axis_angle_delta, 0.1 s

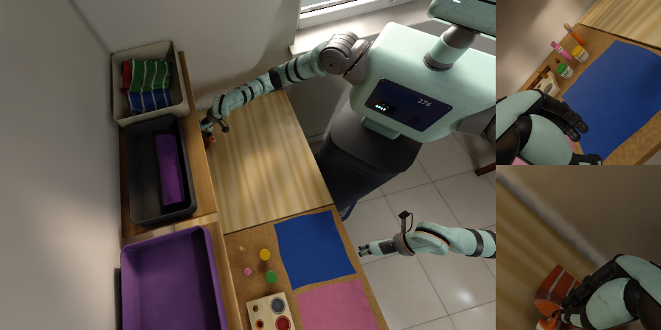R 390 -588 115, 0 0 -100, 66 -75 0, 0, tips 13 32 105, 19 43 106, 4 37 104. L 427 170 122, 0 0 -100, -80 61 0, 26, tips 13 -20 104, 18 -59 105, 3 -59 105. Base. Camera 668 -94 955, -28 -28 -92, -59 81 -7

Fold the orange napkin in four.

right position: 0.9 2.7 1.5; rotation: -0.26 0.20 -0.94 0.4; thumb: 0.1 1.1 -0.4; index: -0.1 -0.7 -0.3; middle: -0.1 0.0 0.0
left position: 0.0 0.0 0.0; rotation: -0.98 -0.18 -0.07 0.1; gripper: 2.7; thumb: 0.0 0.0 0.0; middle: 0.0 0.1 0.0
base: 0.0 0.0 0.0
